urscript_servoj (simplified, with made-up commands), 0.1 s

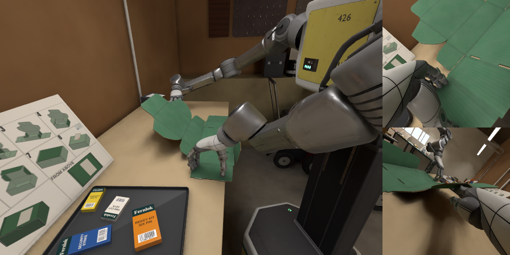R joints 22 60 -28 52 -48 83 71, 554 -456 887, 8 40 -91, 19 89 41, 37, tips 31 105 101, 29 154 106, 5 162 115, -19 156 105. L joints 74 46 -113 122 8 -47 94, 506 32 868, 1 -2 -100, -76 65 -2, 84, tips 10 -1 134, 25 -101 136, 6 -101 135, -11 -101 132. Torso joints 786. Camera 636 527 1263, -14 -89 -43, -98 17 -4
right: servoj([0.3843, 1.0396, -0.4939, 0.9114, -0.8409, 1.4549, 1.2420])
right: rq_move(165)
right: set_thumb([0.031, 0.105, 0.101])
right: set_index([0.029, 0.154, 0.106])
right: set_middle([0.005, 0.162, 0.115])
right: set_ring([-0.019, 0.156, 0.105])
left: servoj([1.2899, 0.8008, -1.9799, 2.1266, 0.1418, -0.8149, 1.6333])
left: rq_move(48)
left: set_thumb([0.010, -0.001, 0.134])
left: set_index([0.025, -0.101, 0.136])
left: set_middle([0.006, -0.101, 0.135])
left: set_ring([-0.011, -0.101, 0.132])
set_torso([0.786])

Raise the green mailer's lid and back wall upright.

right: servoj([0.3870, 1.0379, -0.4955, 0.9072, -0.8414, 1.4565, 1.2413])
right: rq_move(164)
right: set_index([0.029, 0.155, 0.104])
right: set_middle([0.005, 0.165, 0.110])
left: servoj([1.2735, 0.7937, -1.9782, 2.1090, 0.1324, -0.8097, 1.6315])
left: set_index([0.025, -0.100, 0.136])
left: set_ring([-0.011, -0.102, 0.132])
